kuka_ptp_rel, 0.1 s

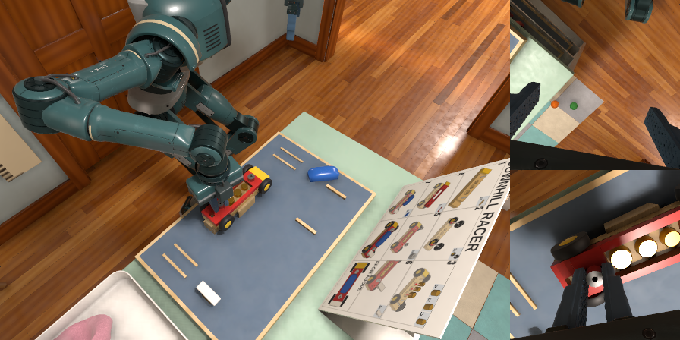R joints 50 117 -56 118 -77 79 -132, 260 -508 95, 1 0 -100, 68 74 0, 16. L joints 110 10 -72 94 -68 109 -89, 352 -15 272, 0 0 -100, 0 100 0, 110. Torso joints 270. Base. Camera 419 -870 758, -12 58 -81, 98 20 0

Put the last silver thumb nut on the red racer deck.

R: PTP_REL {A1 0.19, A2 0.12, A3 -0.25, A4 0.05, A5 0.06, A6 -0.21, A7 11.48}
R: GRIP(11.7)
L: PTP_REL {A1 -0.01, A2 0.01, A3 -0.01, A4 0.05, A5 -0.01, A6 -0.02, A7 0.03}
